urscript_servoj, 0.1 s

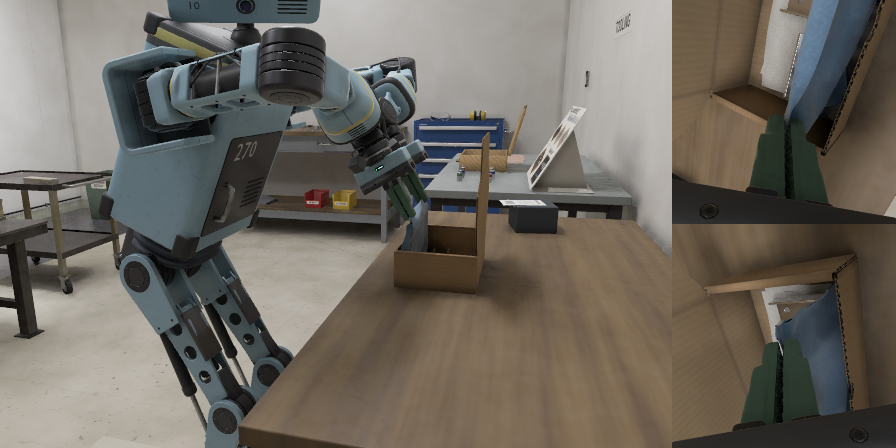R joints 124 26 -110 121 60 -76 11, 480 -80 146, 50 0 -87, -87 -1 -50, 2. L joints 125 26 -110 121 -120 76 12, 480 82 146, 50 0 -87, -87 -1 -50, 2. Torso joints 436. Base. Camera 686 -1149 378, -31 92 -23, 95 32 -1
servoj([2.1622, 0.4606, -1.9132, 2.1150, 1.0397, -1.3297, 0.1972]) # right
rq_move(250) # right
servoj([2.1740, 0.4610, -1.9234, 2.1187, -2.0957, 1.3288, 0.2139]) # left
rq_move(249) # left
set_torso([0.436])
set_base([0.000, 0.000, 0.0000])

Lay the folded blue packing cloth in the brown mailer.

servoj([2.1462, 0.4586, -1.9228, 2.1202, 1.0168, -1.3280, 0.2119]) # right
rq_move(248) # right
servoj([2.1572, 0.4576, -1.9346, 2.1200, -2.1196, 1.3254, 0.2276]) # left
rq_move(248) # left
